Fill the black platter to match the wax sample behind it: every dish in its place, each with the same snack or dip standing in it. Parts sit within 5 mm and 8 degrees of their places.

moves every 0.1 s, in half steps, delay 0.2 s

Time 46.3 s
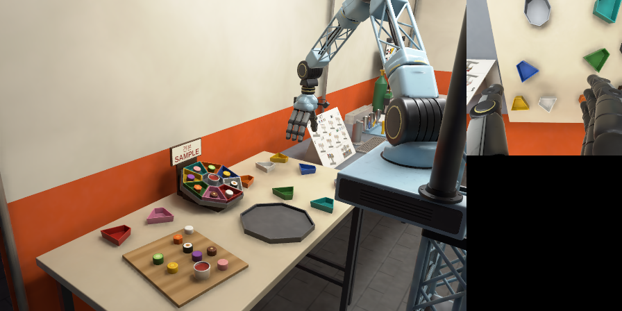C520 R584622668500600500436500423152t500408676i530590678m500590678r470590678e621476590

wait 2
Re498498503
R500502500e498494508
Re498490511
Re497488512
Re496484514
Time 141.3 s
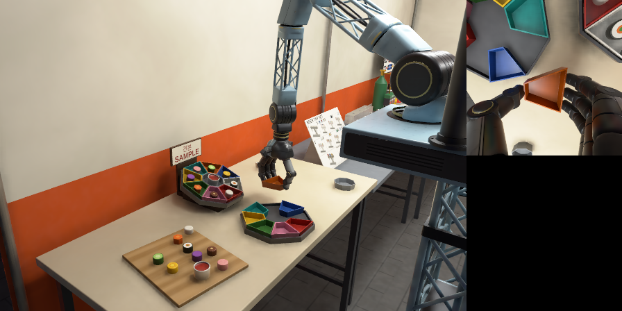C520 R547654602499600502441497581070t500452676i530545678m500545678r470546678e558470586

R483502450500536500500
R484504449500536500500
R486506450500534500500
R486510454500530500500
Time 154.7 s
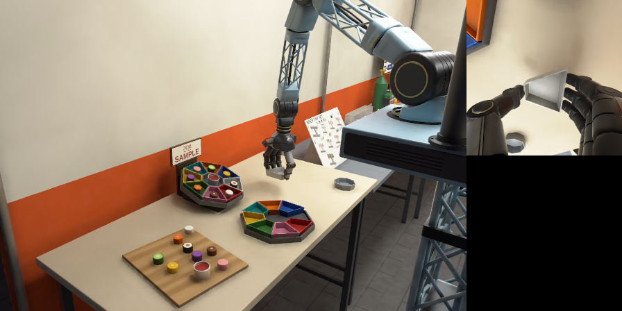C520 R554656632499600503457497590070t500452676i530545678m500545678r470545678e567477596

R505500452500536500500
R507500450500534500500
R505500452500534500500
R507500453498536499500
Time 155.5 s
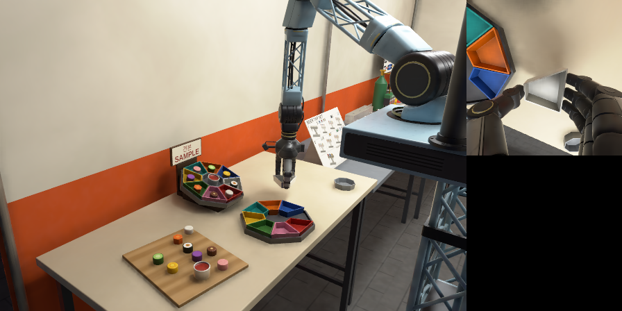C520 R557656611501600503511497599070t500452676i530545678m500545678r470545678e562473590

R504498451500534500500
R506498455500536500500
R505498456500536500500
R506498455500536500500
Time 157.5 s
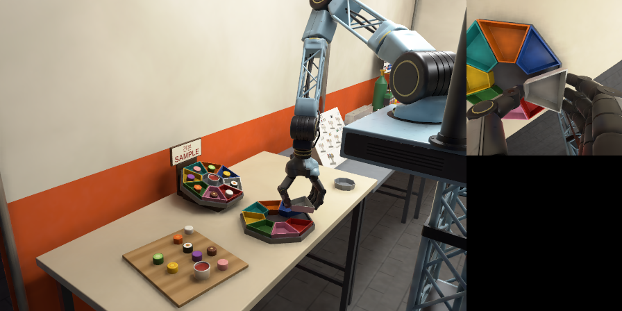C520 R563659562503600501599497514070t500452676i530545678m500545678r470545678e586489612

R500512500500500500500
hold
hold
hold
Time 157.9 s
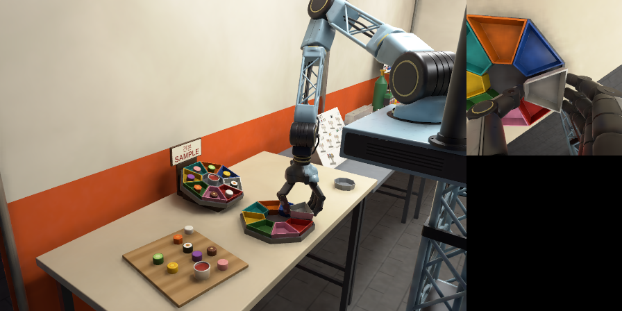C520 R563663562503600501599497513070t500452676i530545678m500545678r470545678e585493614

R500502500
R500506500
R500510500500502500500
R500514500
R500516500
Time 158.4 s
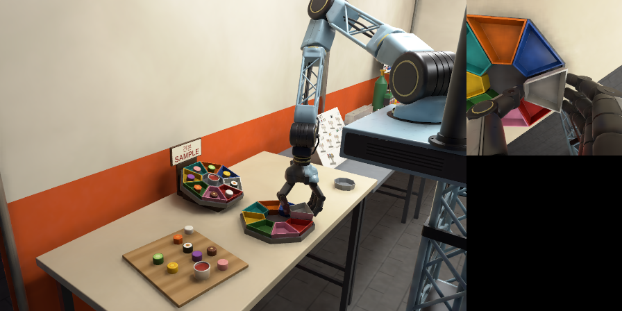C520 R563664562503600500599497513070t500452676i530545678m500545678r470545678e585495615

R500518500
R500516500
R499514502
R499510502
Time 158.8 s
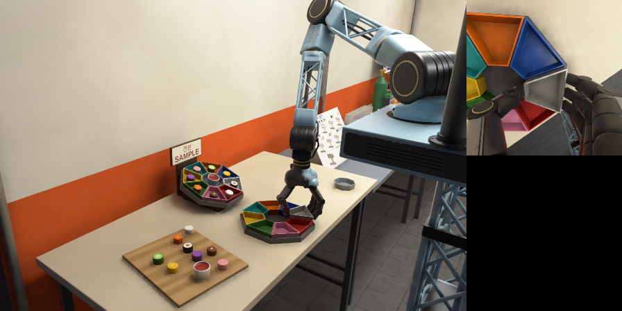C520 R563667562503600500599497512070t500452676i530545678m500545678r470545678e585499616

R500506500
hold
R501504498
hold
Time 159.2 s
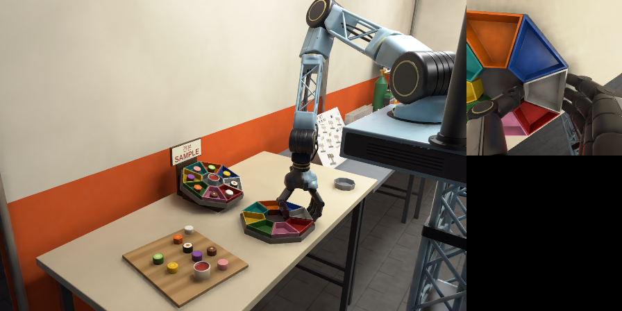C520 R563669563504600501599496512070t500452676i530545678m500545678r470545678e584500616

hold
Rt500506500i500497500m500497500r500497500
Rt500501500i500499500m500500501r500500501
Rt500499500i500501500m500501500r500501500
hold
Rt500499500i500502500m500502500r500502500
R502504501i500502500r500502500
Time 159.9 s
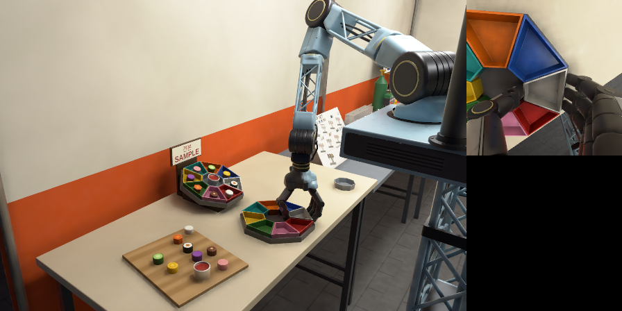C520 R563669562504600501599496513072t500450676i530546678m500546678r470546678e584500616

Rt500496500i500506500m500506500r500506500
Rt500491500i500510500m500511500r500511500
Rt500492500i500511500m500512500r500512500
Rt500495500i500505500m500507500r500507500
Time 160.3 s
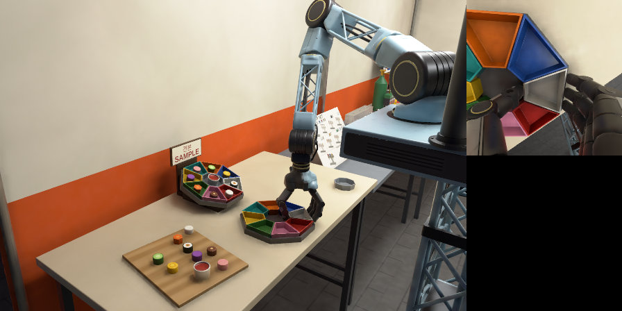C520 R563669563504600501599496512077t500448676i530549678m500549678r470549678e585501616

Ri500501500m500501500r500501500
Rm500498500
hold
Ri500499500
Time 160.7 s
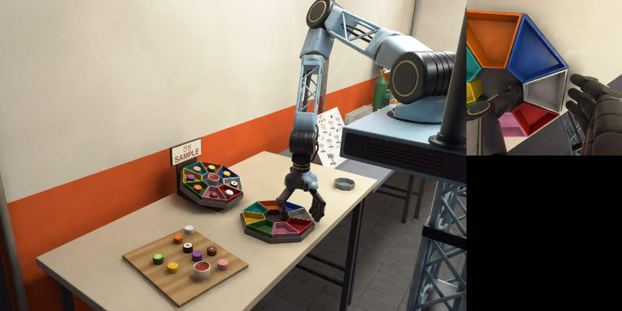C520 R563669563503600500599497512090t500442676i530556678m500556678r470556678e585501617

Rr500499500
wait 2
R500490500
R500478500
R502462501500498500500
R507452509500496500500t500498500i500502500m500501500r500501500
R520458526500488500500t500495500i500505500m500505500r500505500
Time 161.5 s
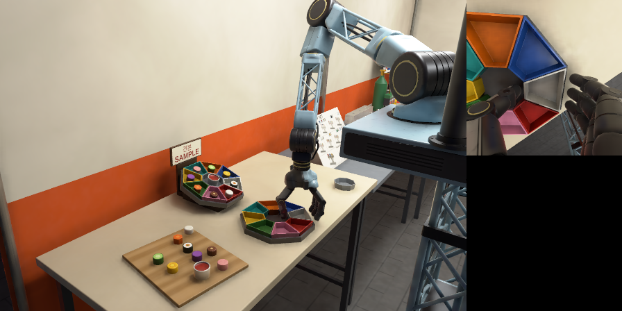C520 R563667563503600501599497512090t500442676i530556678m500556678r470556678e585498616

R537472543500478500500t500492500i500507500m500507500r500507500
R550484560500472500500i500506500
R555492568498468499500m500504500
R557496572498466499500
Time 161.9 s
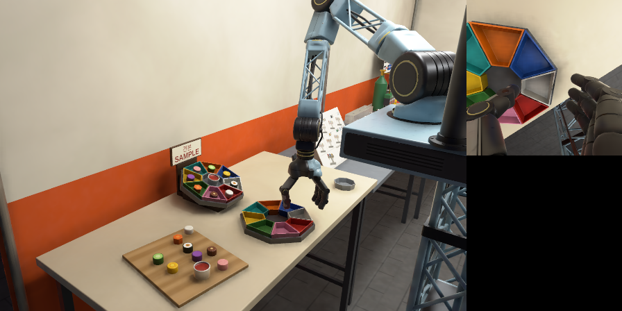C520 R568659568503600501598497522098t500439676i530560678m500560678r470560678e589485612

R556498571501466498500
R557498569501466498500
R554496570501466498500
R553496571500466500500
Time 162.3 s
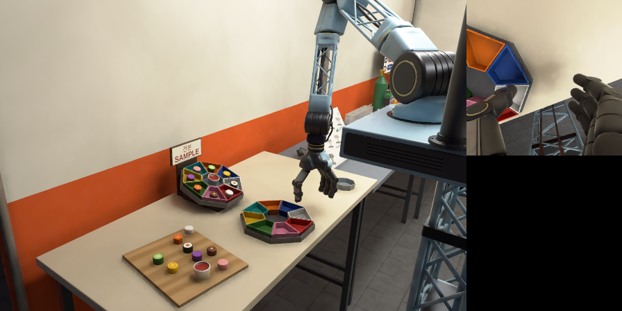C520 R581658585503600501587497549105t500435676i530563678m500563678r470563678e596476609

R554498570500466500500
R557498569501466498500
R558496567501466498500
R557496569500468500500
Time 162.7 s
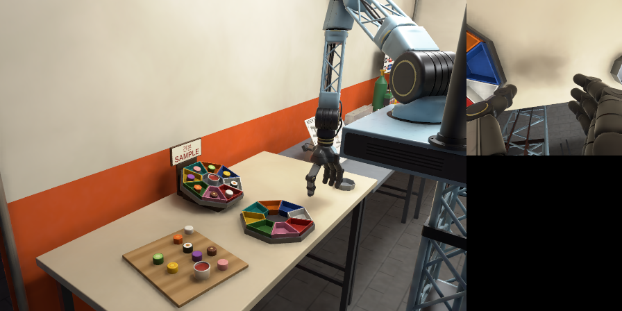C520 R593657600502600502571497570106t500434676i530563678m500563678r470563678e601472608

R557496569500468500500
R554496570501466498500
R552496569501466498500
R555498572500466500500
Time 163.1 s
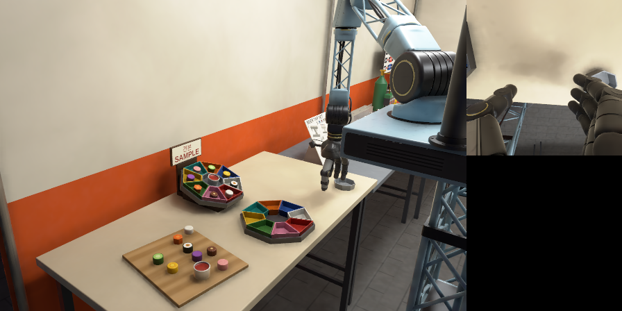C520 R604656614501600502554497584106t500434676i530563678m500563678r470563678e606471609

R560500575500466500500
R558502574502468501500
R552504569502468501500
R544520555501474498500
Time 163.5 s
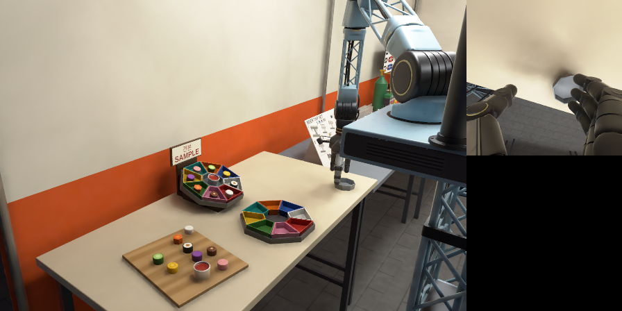C520 R617656630501600502529497596106t500434676i530563678m500563678r470563678e615472611

R535538539501482498500
R519554519500490500500
R509558505502496501500
R501546498
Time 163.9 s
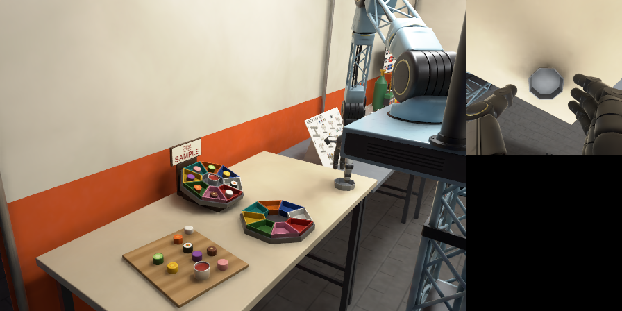C520 R627662643501600502509498600106t500434676i530563678m500563678r470563678e625481616

R498530499
hold
R500504500
hold
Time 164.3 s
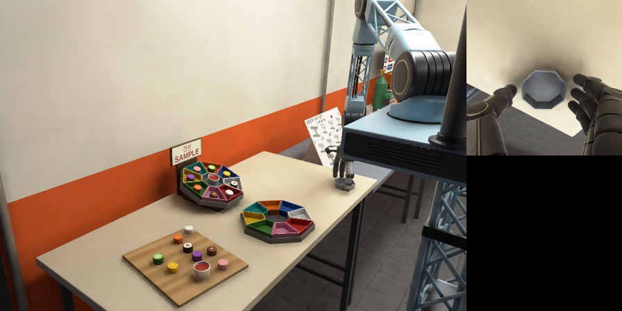C520 R628670643500600503508497600106t500434676i530563678m500563678r470563678e626487619

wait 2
Rt500506500i500496500m500496500r500495500
Rt500508500i500494500m500495500r500494500
Rt500507500m500495500r500494500
Rt500503500i500494500m500495500r500494500
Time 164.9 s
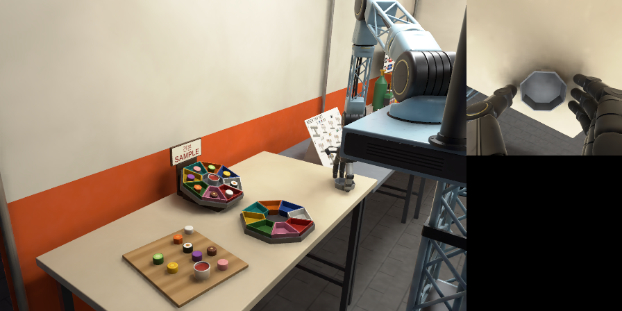C520 R628671643500600503508497600102t500437676i530562678m500562678r470561678e626488619

Ri500495500m500495500r500494500
Ri500495500m500495500r500494500
Rt500502500i500495500m500495500r500494500
Rt500503500i500495500m500495500r500495500
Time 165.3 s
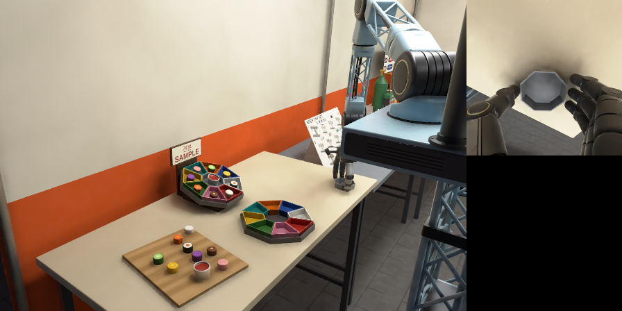C520 R628671643500600503508497600092t500441676i530555678m500556678r470554678e626488619

Rt500504500i500495500m500495500r500495500
Rt500504500i500495500m500495500r500495500
Rt500500499i500495500m500500501r500495500
Rt500499500i500495500r500495500
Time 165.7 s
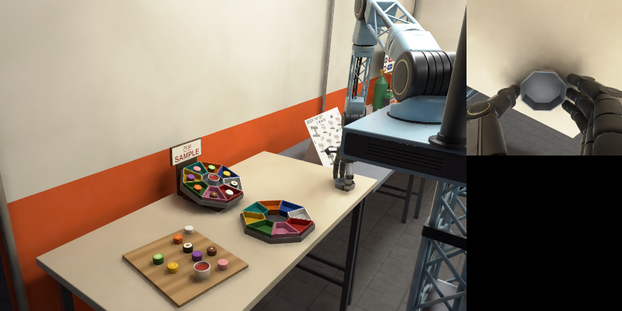C520 R628671643500600503508497600085t500443676i530549678m500551678r470548678e626488619

Ri500495500r500495500
Ri500495500m500500499r500495500
Ri500495500r500501500
Ri500495500
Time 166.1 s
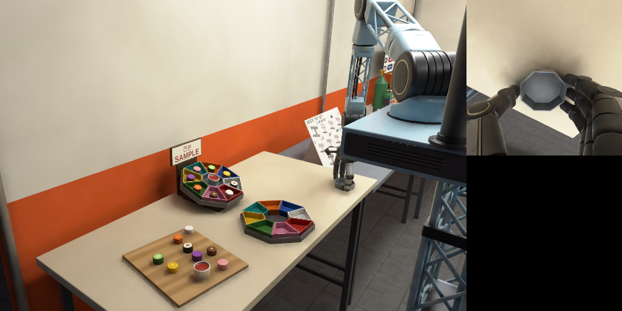C520 R628671643500600503508497600087t500442676i530544678m500552679r470543678e626488619

Ri500501500r500500501
R498496499t500506500i500499500m500497500r500496500
R498488499t500511499i500496499m500495500r500494499
R499474497t500514499i500494499m500493500r500493499
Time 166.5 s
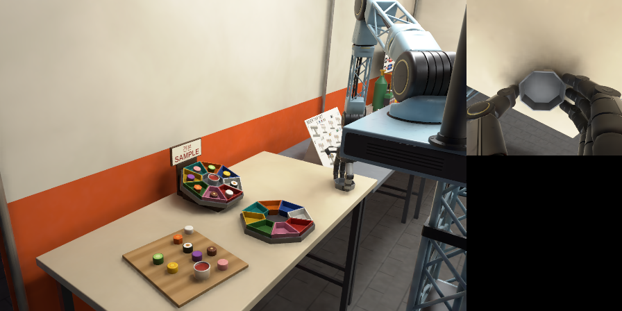C520 R627671643500600503508497600086t500442676i530542678m500552678r470543678e626488619

R499460495t500512500i500493499
R491452488500498500500t500513500i500492499m500492500r500492499
R479456476500492500500
R464468467500488500500
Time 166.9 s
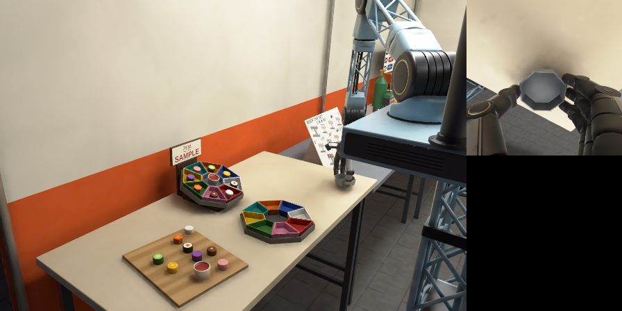C520 R627663641500600503507497600083t500444676i530541678m500550678r470542678e625480616

R450484456498484499500
R444494450498482499500
R444498445500480500500
R447498445500480500500
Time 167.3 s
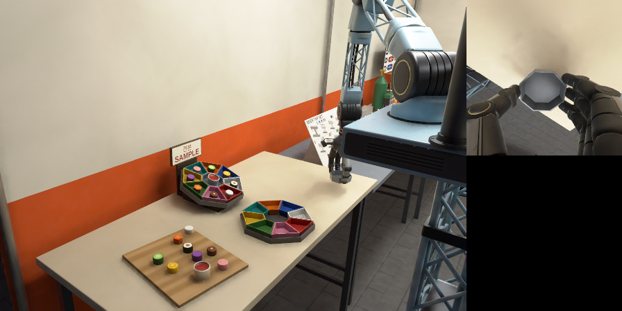C520 R618659634500600503498497600082t500444676i530541678m500550678r470541678e620475613

R447496445498482499500
R444494445498482499500
R447494445499480502500
R449494446499480502500
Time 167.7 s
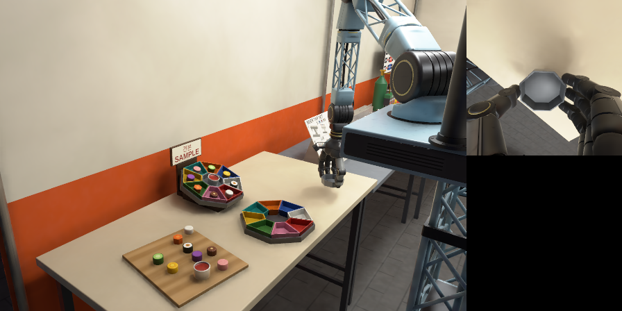C520 R605658620500600503481497598082t500444676i530541678m500550678r470541678e606473610

R445496448500482500500
R441498446500482500500
R443500443498480499500
R447498445498480499500
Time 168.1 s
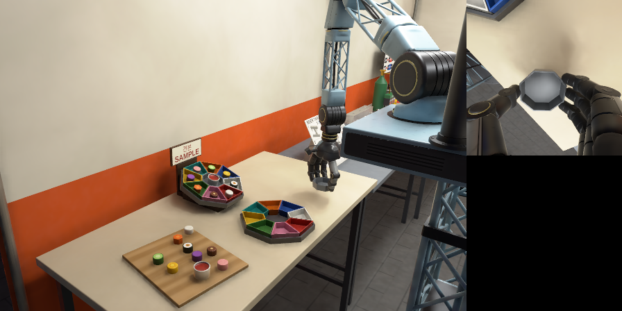C520 R594657610499600503469497595082t500444676i530541678m500550678r470541678e597472607

R446494446500482500500
R442492449500482500500
R444494450500480500500
R444496450500480500500
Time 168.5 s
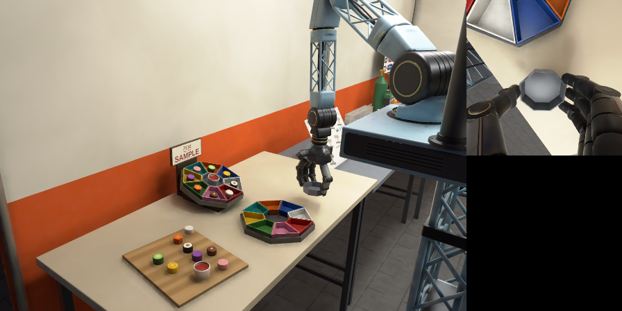C520 R582656598499600503455497589082t500444676i530541678m500550678r470541678e583472602

R440498448499482502500
R441498446499482502500
R444500445500480500500
R446502446500480500500
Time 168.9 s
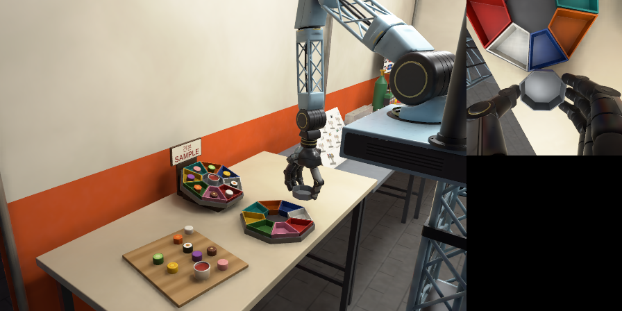C520 R569656587498600503443497582082t500444676i530541678m500550678r470541678e569471594

R444500445500482500500
R446496447500482500500
R445496444500480500500
R447498445500480500500
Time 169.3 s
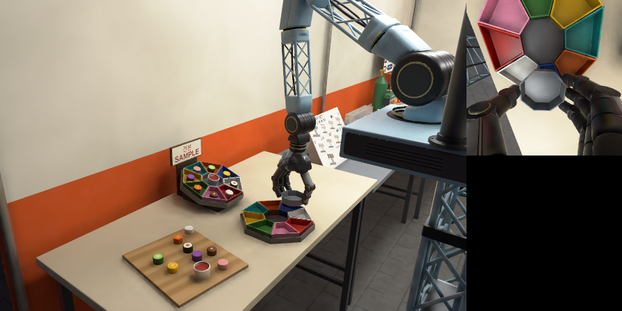C520 R557656575498600503431497573082t500444676i530541678m500550678r470541678e555471584

R449502449500482500500
R457510458500486500500
R471522471500490500500e471524483
R483528485
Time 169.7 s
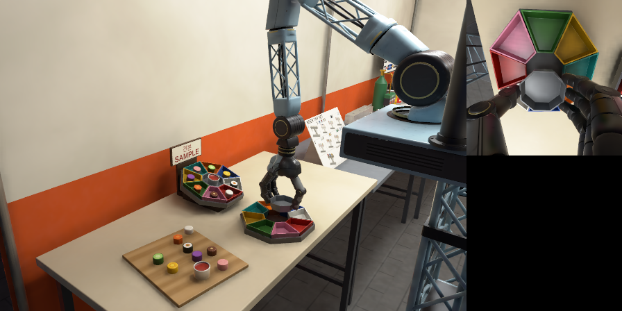C520 R545656562498600503421497562082t500444676i530541678m500550678r470541678e540472568

R494526494497498501500
R497516498
R500506500
hold
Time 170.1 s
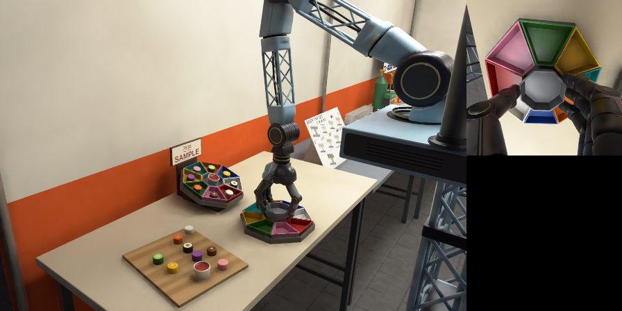C520 R543661560498600502420497560082t500444676i530541678m500550678r470541678e538477569

hold
hold
R500500500
R497502501
R497504501
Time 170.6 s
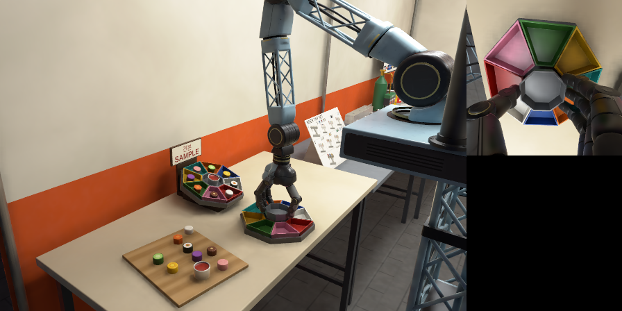C520 R543662560498600502420497560082t500444676i530541678m500550678r470541678e538477570

R499506502
R500508500
R500508500
R500510500
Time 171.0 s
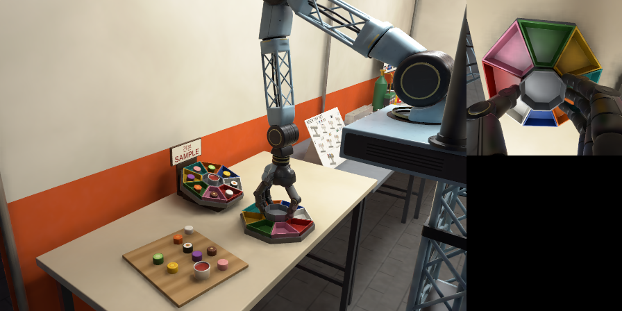C520 R542663560498600501420497560082t500444676i530541678m500550678r470541678e537478570

R500510500
R500506500
R500504500
hold
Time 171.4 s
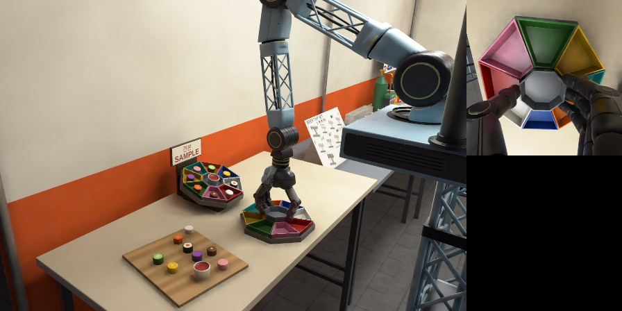C520 R542665560498600502420497560082t500444676i530540678m500549678r470541678e536481571

hold
hold
R500504500t500507500i500497500m500497500r500497500
Rt500501500i500499500m500499500r500499500
Rt500499500i500501500m500501500r500501500
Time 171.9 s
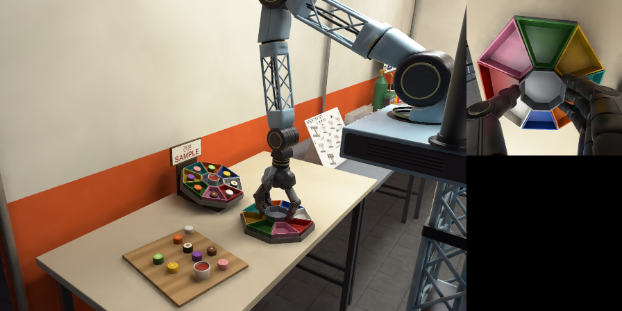C520 R542665560498600502420497560082t500444676i530540678m500549678r470541678e536481570

hold
Rt500499500i500502500m500501500r500502500
Rm500502500
Rt500496500i500506500m500505500r500507501
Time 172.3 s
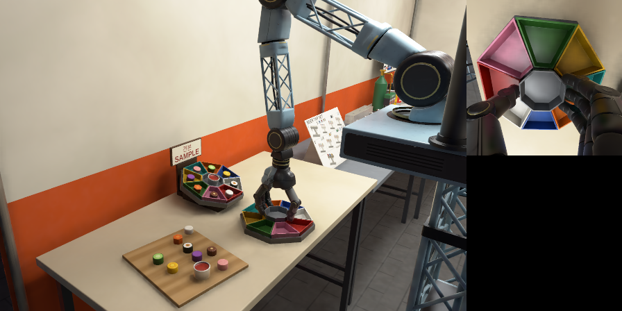C520 R542665560498600502420497560085t500442676i530542678m500551678r470541677e536481570

Rt500491500i500514500m500508500r500516501
R499502502500500500500t500489500i500517500m500508500r500524501
Rt500494500i500513500m500505500r500523500
Rt500499500i500511500r500519500
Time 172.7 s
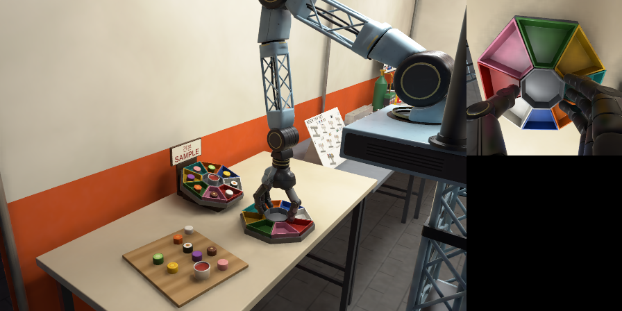C520 R542665560498600502420497560096t500437676i530549678m500556678r470548678e536481570

R496502502t500503500i500509500r500516499
Rt500504500i500506499r500513499
Rt500504500
Rt500504500i500505499
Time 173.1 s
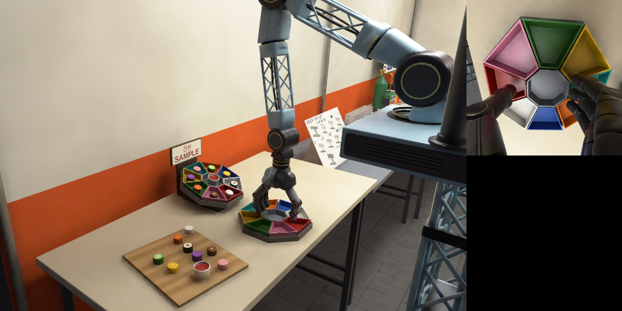C520 R542665560498600502420497560103t500433676i530559678m500560678r470560678e536481570

Ri500505500r500510499
Rm500498500
R495498504
R495490504i500504500r500509499
R493476500
R492462493i500498500r500496500
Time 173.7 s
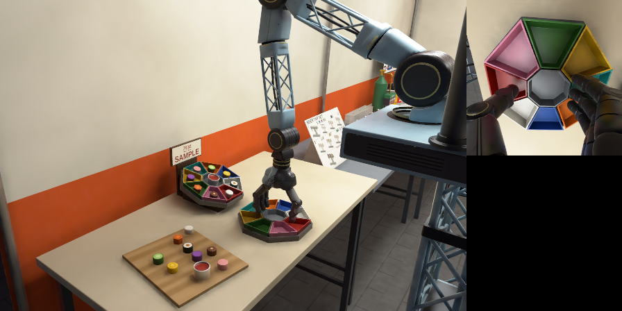C520 R542665560498600502420497560098t500438676i530561678m500560678r470565678e537480570

R489454484499496497500i500497500m500501500r500492501
R480454474499492497500i500496500r500491501
R471458466498490499500
R465462461498488499500
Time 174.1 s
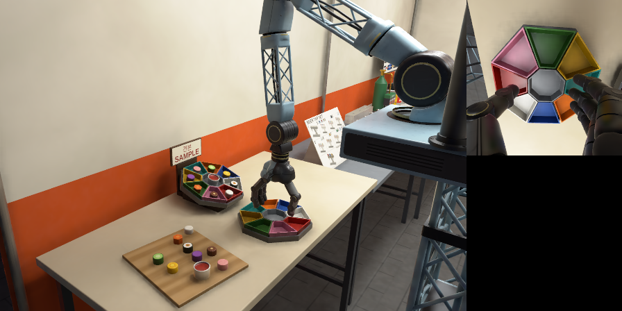C520 R540656558498600502419498558097t500439676i530561678m500559678r470564678e537470562

R465466458498488496500
R467470457498490496500
R474476466499492497500
R484484481
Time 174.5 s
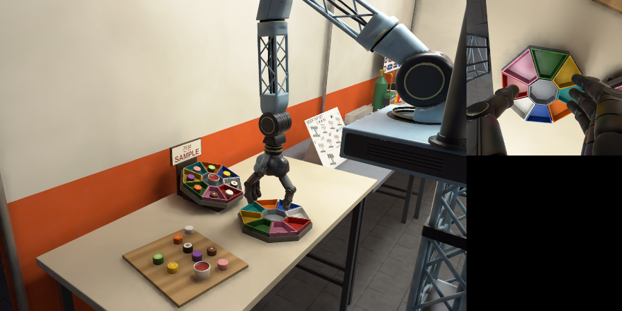C520 R533648549500600500414500551098t500438676i530560678m500560678r470560678e536463548

R491492492500498500500
R498498496
hold
R500500500
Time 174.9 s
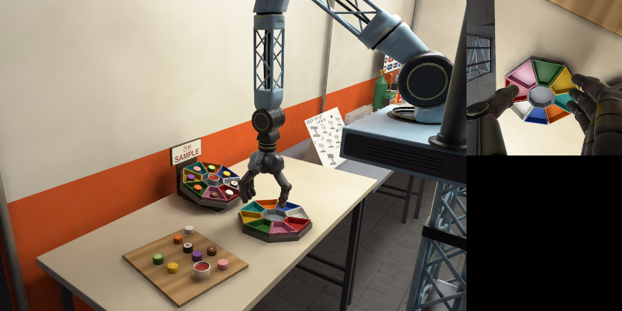C520 R530645545500600500412500548098t500438676i530560678m500560678r470560678e535460543

hold
Rt500498501i500503501m500501501r500503500
Rt500490502i500514500m500509502r500520499
Rt500480503i500541494m500520502r500538495
Rt500477501i500550487m500526500r500550487
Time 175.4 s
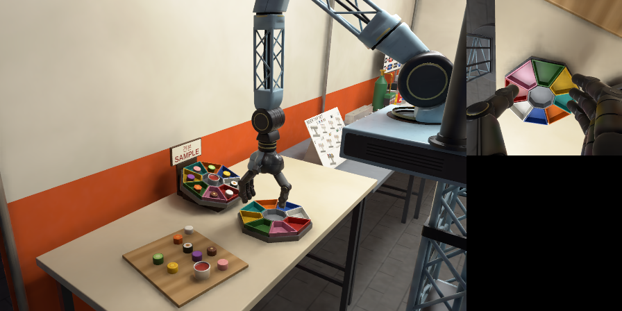C520 R530645545500600500412500548100t500437676i530561678m500561678r470561678e535461543

Rt500480499i500545483m500521498r500542483
Ri500528483r500526485
Rt500491498i500515489r500512491
Rt500495499r500507494
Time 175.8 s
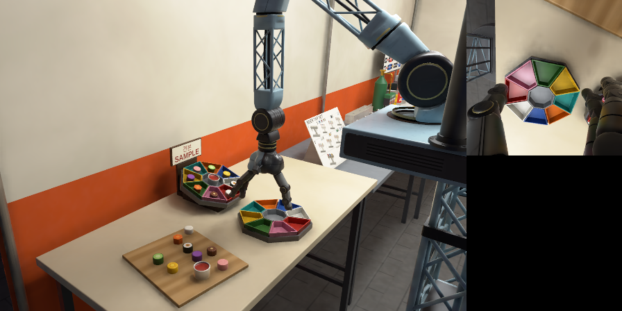C520 R530645545500600500412500548152t500412677i530618663m500589678r470618663e535461543

Rt500497499
R498500499500498500500t500503499m500496500
R496500495500494500500t500507500m500493500
R493500489500488500500t500510499m500490500r500501499
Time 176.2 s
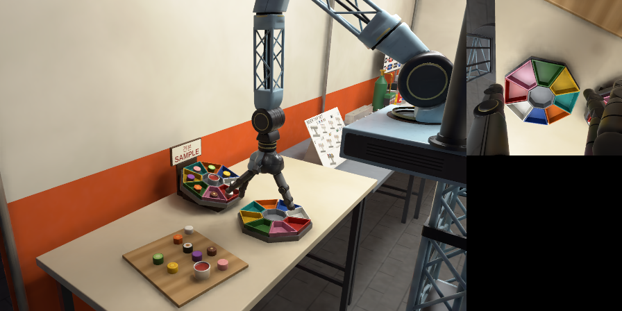C520 R530645545500600500412500548152t500407676i530625657m500590678r470624658e535461543

R488504481500480500500t500510499m500490500
R484506476500472500500t500509499m500490499
R483506471500468500500t500508500m500490500
R481504470500466500500t500507500m500489500
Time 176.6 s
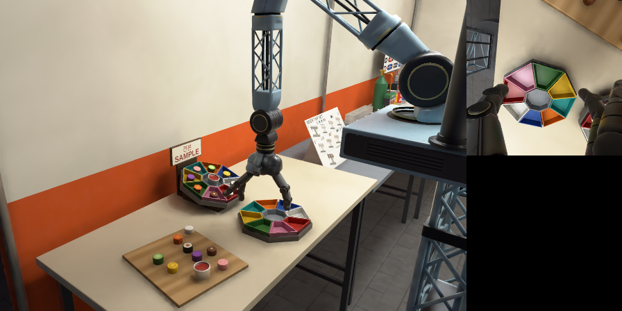C520 R527646542500600500407500537135t500419676i530625657m500578678r470624658e534461541

R480504467500466500500t500507500m500489500
R478506466500466500500t500507500m500488500
R477508465500464500500t500507500m500489500
R477508465500464500500t500508500m500489500
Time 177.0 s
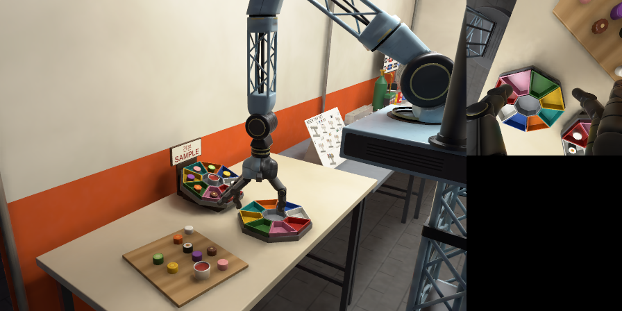C520 R522647534501600501400500509111t500428676i530625657m500563678r470623658e529463532

R478508466500466500500t500508500m500489500
R481508465500466500500t500509500m500488497
R479506464500466500500t500509499m500488491
R479504464499466502500t500510500m500488487
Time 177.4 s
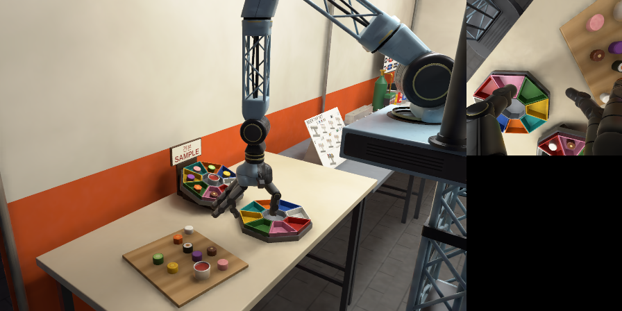C520 R518649527501600501402501481090t500436676i530625657m500549678r470623658e526465523

R480502467497466501500t500510499m500490485
R479504469498464499500t500509500m500496493
R476506469500464500500t500509497m500496495
R476508467500466500500t500510492m500497498
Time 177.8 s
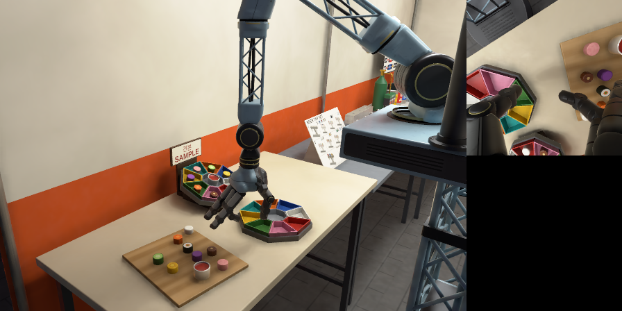C520 R513650519501600500410501456065t500447676i530625657m500535662r470623658e524466518

R480508467500466500500t500511487
R481508465500466500500t500511484
R479508464500466500500t500504492
R479506464500466500500t500502495
